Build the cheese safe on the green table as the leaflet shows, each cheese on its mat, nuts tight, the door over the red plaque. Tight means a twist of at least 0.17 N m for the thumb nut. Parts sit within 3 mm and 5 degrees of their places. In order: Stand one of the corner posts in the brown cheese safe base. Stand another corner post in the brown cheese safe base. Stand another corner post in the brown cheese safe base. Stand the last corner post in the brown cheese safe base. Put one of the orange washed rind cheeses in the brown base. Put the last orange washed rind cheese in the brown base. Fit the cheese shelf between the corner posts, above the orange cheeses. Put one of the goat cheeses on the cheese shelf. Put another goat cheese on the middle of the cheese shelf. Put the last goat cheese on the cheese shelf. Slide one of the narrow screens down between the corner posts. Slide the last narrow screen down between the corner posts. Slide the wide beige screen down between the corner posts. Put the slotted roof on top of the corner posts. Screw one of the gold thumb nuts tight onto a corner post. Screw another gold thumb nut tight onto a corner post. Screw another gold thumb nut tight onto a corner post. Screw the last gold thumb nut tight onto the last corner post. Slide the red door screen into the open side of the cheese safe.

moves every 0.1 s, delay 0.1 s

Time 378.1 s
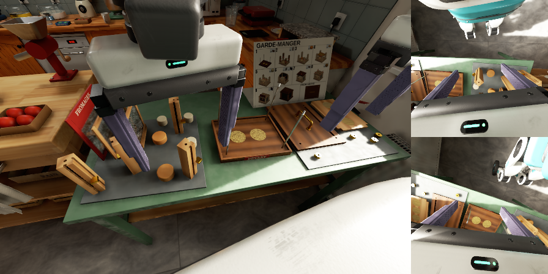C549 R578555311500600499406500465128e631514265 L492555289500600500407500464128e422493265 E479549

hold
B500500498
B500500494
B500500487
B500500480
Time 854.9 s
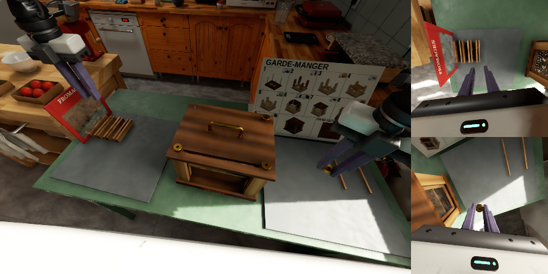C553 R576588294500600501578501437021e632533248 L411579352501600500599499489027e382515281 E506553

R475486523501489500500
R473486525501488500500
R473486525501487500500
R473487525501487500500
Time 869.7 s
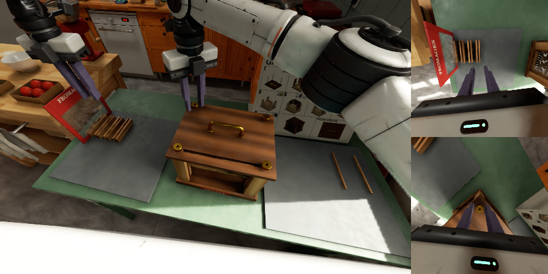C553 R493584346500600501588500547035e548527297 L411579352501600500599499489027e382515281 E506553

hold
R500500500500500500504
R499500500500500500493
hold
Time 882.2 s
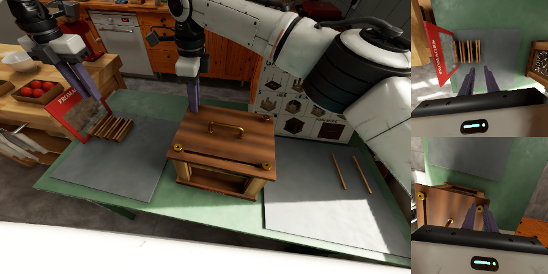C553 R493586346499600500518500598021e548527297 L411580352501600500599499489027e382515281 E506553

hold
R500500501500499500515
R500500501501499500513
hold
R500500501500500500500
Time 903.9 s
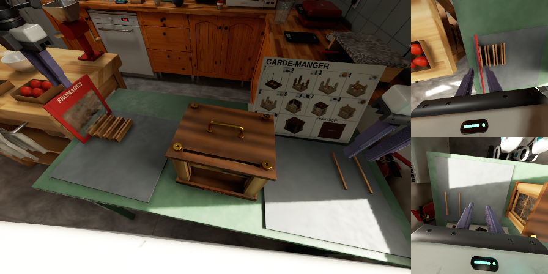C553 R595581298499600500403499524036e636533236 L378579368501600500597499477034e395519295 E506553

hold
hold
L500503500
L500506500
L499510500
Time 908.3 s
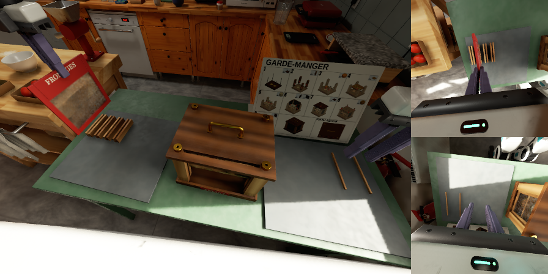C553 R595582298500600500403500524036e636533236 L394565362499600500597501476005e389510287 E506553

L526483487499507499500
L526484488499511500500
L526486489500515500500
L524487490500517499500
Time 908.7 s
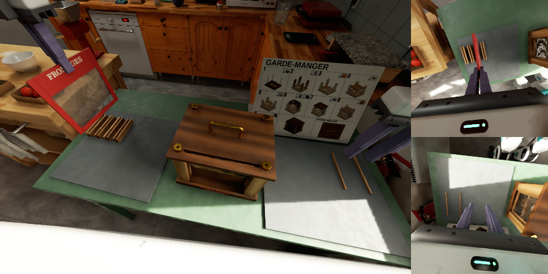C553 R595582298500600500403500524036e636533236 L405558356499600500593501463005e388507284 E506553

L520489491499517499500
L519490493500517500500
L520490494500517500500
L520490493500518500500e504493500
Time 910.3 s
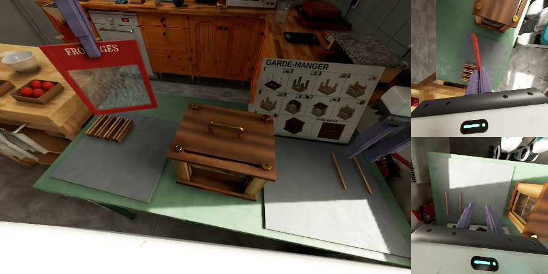C553 R595582298500600500403500524036e636533236 L440541342499600500512500401005e397498286 E506553

L520490491500517500500e509489499
L523491489500516499500e509492501
L526492486499515499500
L528493484500511500500
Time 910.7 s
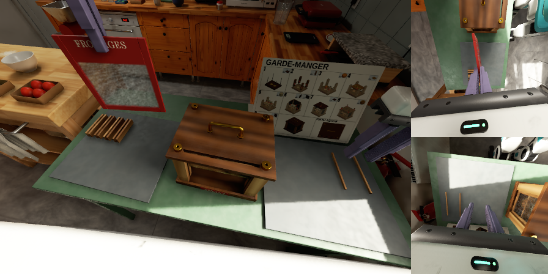C553 R595582298500600500403500524036e636533236 L449537338500600500486500401005e401494286 E506553

L528496483500507500500
L526497482500504500500
L525499482
L525499482
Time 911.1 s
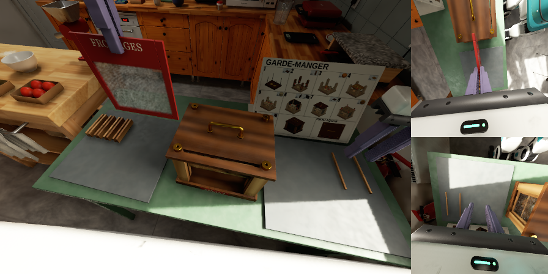C553 R595582298500600500403500524036e636533236 L461535330499600500476500403005e404491287 E506553

L526500481
L526500481
L526500482e512491500
L525500484e513490500
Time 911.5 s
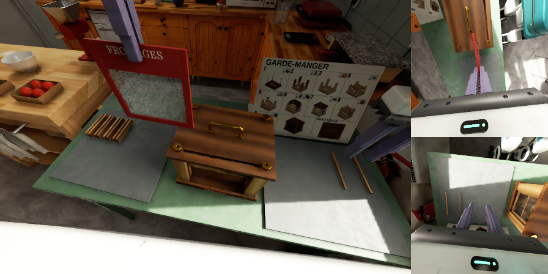C553 R595582298500600500403500524036e636533236 L472535322499600500477500403005e409488288 E506553

L525500485
L524500485
L524499485
L523499486
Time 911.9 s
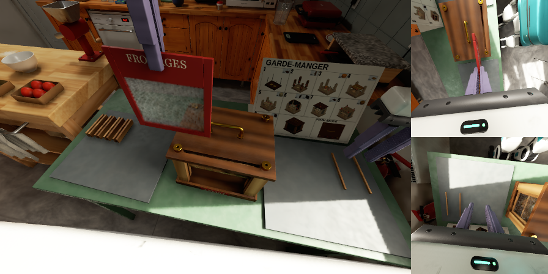C553 R595582298500600500403500524036e636533236 L483535315499600500477500403005e416485288 E506553

L522499486
L521499487
L521499488
L522500489e516493498
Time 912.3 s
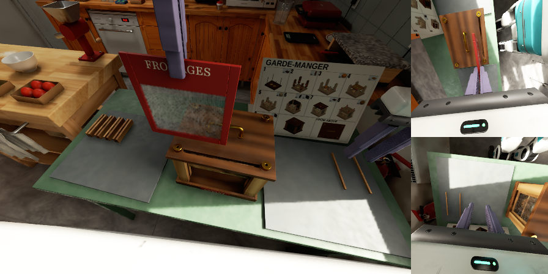C553 R595582298500600500403500524036e636533236 L493535309499600500477500403005e423483289 E506553

L522500488
L521500488
L521499488
L521499488
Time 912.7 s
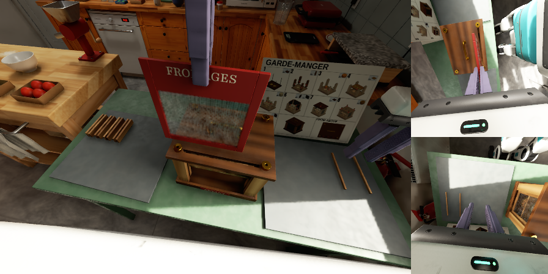C553 R595582298500600500403500524036e636533236 L502535304499600500477500403005e431480288 E506553

L519500489
L515502491
L511503494
L506504497
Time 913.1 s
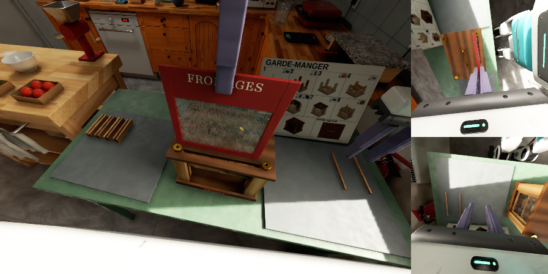C553 R595582298500600500403500524036e636533236 L510536299499600500477500403005e437479288 E506553

L502504499
L500503500
hold
hold
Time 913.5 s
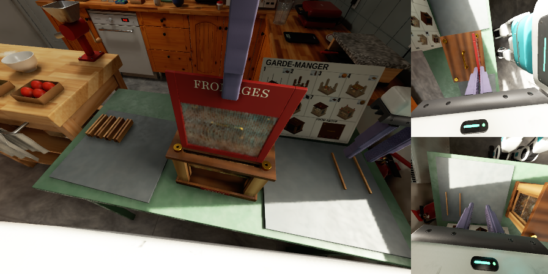C553 R595582298500600500403500524036e636533236 L511537298500600500477500403005e437480288 E506553

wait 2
L500500500
L500501500
L500502500
L500503500
L500504500
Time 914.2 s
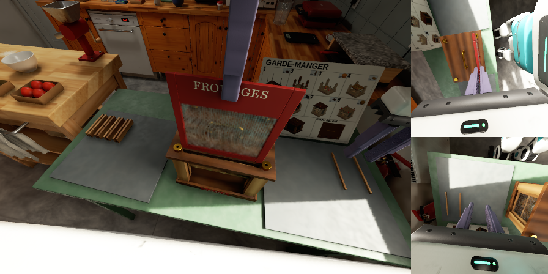C553 R595582298500600500403500524036e636533236 L511538298499600500477500403005e437480289 E506553

L500504500
L500504501
L500504501
L500503500
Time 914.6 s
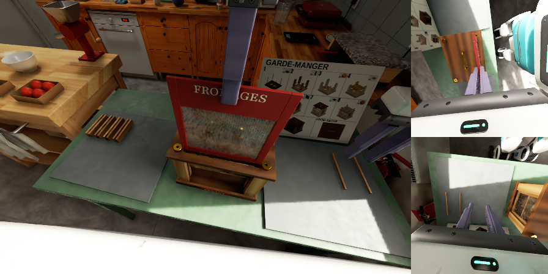C553 R595582298500600500403500524036e636533236 L511540299500600500477500403005e437481289 E506553

L499503500
L499503500
L500502500
hold
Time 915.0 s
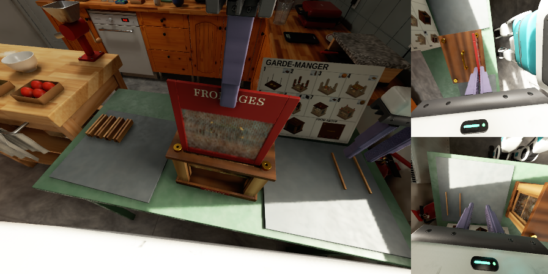C553 R595582298500600500403500524036e636533236 L511541299500600500477500403005e436481290 E506553

hold
hold
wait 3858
L500500499499500500500
hold
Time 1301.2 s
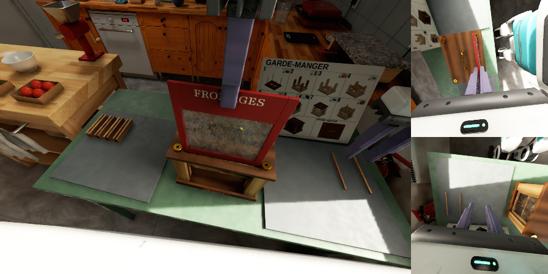C553 R595582298500600500403500524036e636533236 L511541299500600500477499403005e436481290 E506553

L501500499
hold
hold
hold
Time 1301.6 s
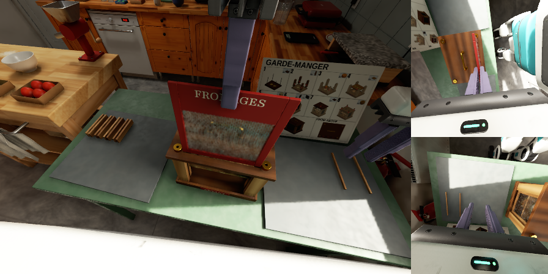C553 R595582298500600500403500524036e636533236 L511541298500600499477499403005e437481290 E506553

L499501500
L499502500
L500503500
L500504500
L500504500e500499498
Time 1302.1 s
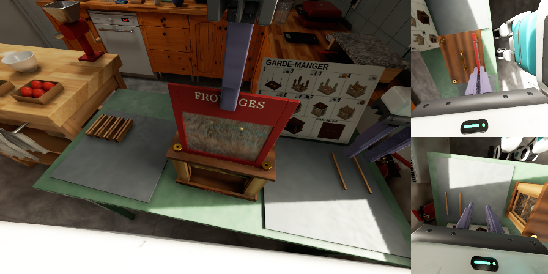C553 R595582298500600500403500524036e636533236 L511543298499600499476499403005e436482290 E506553

L500503499
hold
hold
hold
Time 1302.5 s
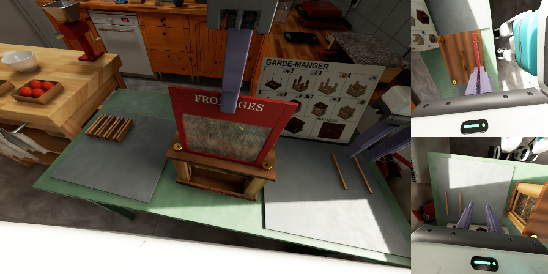C553 R595582298500600500403500524036e636533236 L511543298500600500477500403005e436481289 E506553

L500501500
L500503500
L500504500
L500503500
L500503500
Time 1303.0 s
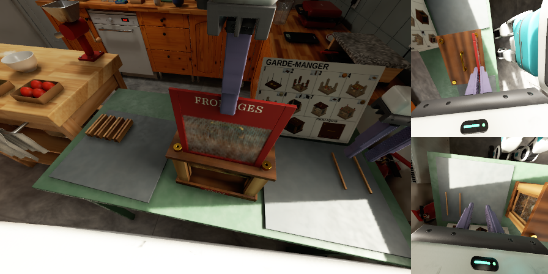C553 R595582298500600500403500524036e636533236 L511545298500600499477499403005e436481290 E506553

L500504500
L500504501
L500503501
L500502500
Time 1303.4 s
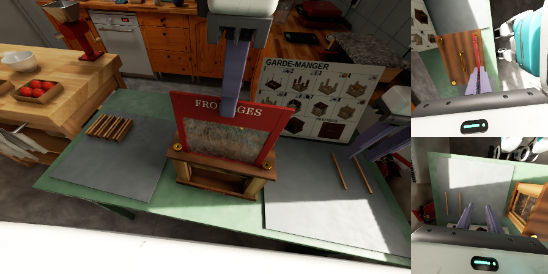C553 R595582298500600500403500524036e636533236 L511546299500600499477499403005e436482291 E506553

hold
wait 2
L500501500
L500502500
L499505500
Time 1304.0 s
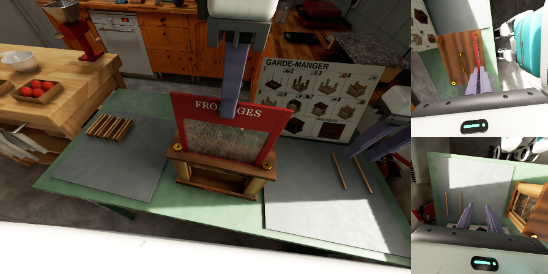C553 R595582298500600500403500524036e636533236 L511547298500600499477499403005e436482291 E506553

L499508500
L500511500
L500513500
L500514500
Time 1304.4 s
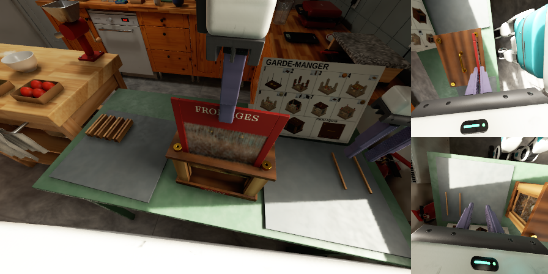C553 R595582298500600500403500524036e636533236 L511551299500600499477499403005e436484292 E506553

L500513501
L500513500
L500514499
L500514499500501501500
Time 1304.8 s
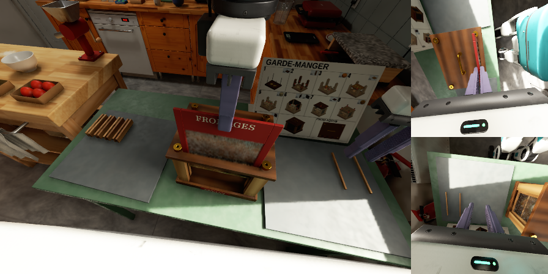C553 R595582298500600500403500524036e636533236 L511557299500600499477499403005e436486294 E506553

L500512499
L500510500e502500501
L500508500
L500506500
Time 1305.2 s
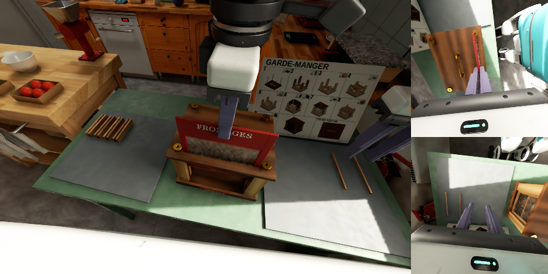C553 R595582298500600500403500524036e636533236 L511563299499600499476499403005e436487295 E506553

L500505500
L500505500
L500505499
L499504499
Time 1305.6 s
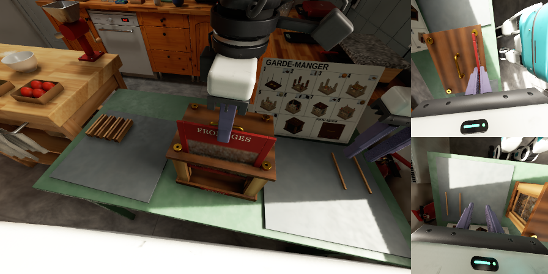C553 R595582298500600500403500524036e636533236 L511565299499600499476499403005e437488295 E506553

L499503499
hold
hold
hold
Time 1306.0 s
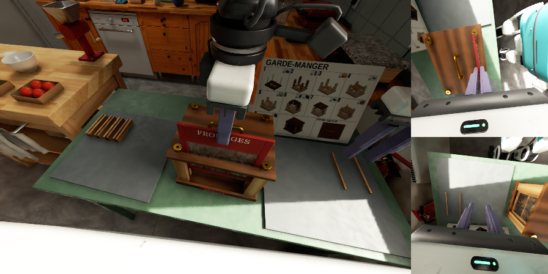C553 R595582298500600500403500524036e636533236 L511566298499600500476499403005e437488295 E506553

L500501500
L500502500
L500506500
L500509500
L500511500
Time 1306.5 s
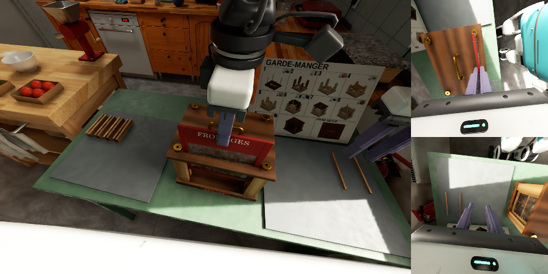C553 R595582298500600500403500524036e636533236 L511569298499600499476499403005e437489296 E506553

L500513500
L500514500
L500514500
L500514500
